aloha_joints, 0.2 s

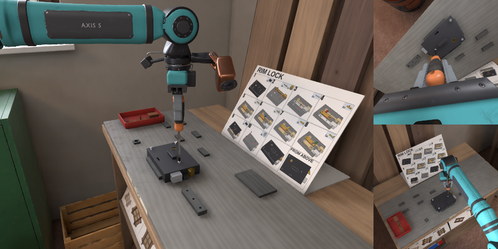R joints 6 6 86 0 88 19, 716 -75 208, -1 -1 -100, 43 90 -1, 33. Camera 464 -708 478, 37 84 -41, 92 -40 0
[0.112, 0.108, 1.493, -0.007, 1.543, 0.333, 0.30]

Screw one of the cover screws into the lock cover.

[0.113, 0.109, 1.497, -0.001, 1.531, 0.758, 0.21]
